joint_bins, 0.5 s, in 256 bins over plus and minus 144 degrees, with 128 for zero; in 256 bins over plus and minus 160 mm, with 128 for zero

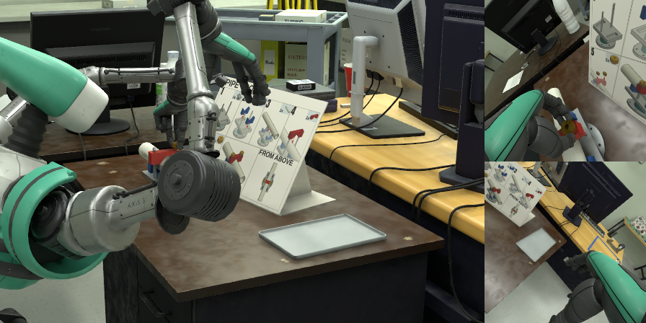R joints 169 66 -75 105 -76 115 -138, 429 -286 385, 0 0 -100, 100 0 0, 96, tips 15 -12 123, 21 106 124, 4 106 125, -13 107 122, -28 104 102. L joints 146 28 -113 70 82 -104 109, 701 249 146, 1 -1 -100, -25 -97 1, 18, tips 14 -30 124, 24 -63 125, 6 -63 124, -10 -41 57, -21 -40 52. Torso joints 30. Base. Camera -452 -1378 700, 62 73 -29, 77 -64 0

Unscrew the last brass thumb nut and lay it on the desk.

128 128 128 128 128 128 128 255 128 128 128 128 128 128 128 128 128 128 128 128 128 128 128 130 133 128 136 126 134 120 64 126 141 132 130 120 130 128 121 130 129 129 129 128 129 129 128 128 128 128
